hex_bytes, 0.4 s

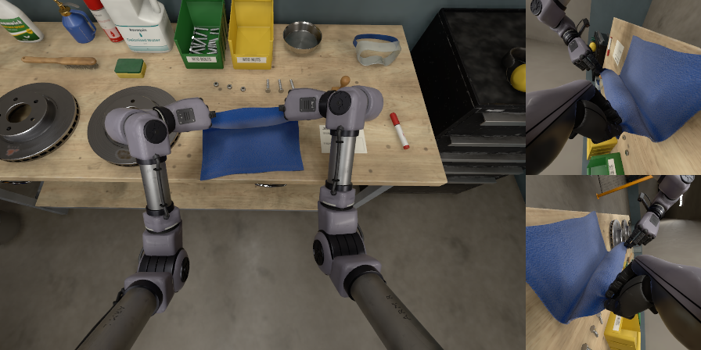R 82 561 420, -13 76 64, -99 -6 -13, 1, tips 15 36 125, 21 53 126, 5 51 126, -12 43 56, -28 40 51. L -169 560 391, -1 76 65, -99 6 -9, 0, tips 13 -36 125, 21 -51 126, 5 -51 125, -12 -43 56, -28 -40 51. Base. Camera 679, 0 93 36, 100 0 0

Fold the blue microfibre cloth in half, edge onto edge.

AB180A6C77684FA7B0FFF800800800800800800800800800800800800800800800AD27FC6A38A04F8856FFF800800800800800800800800800800800800800800800800800800
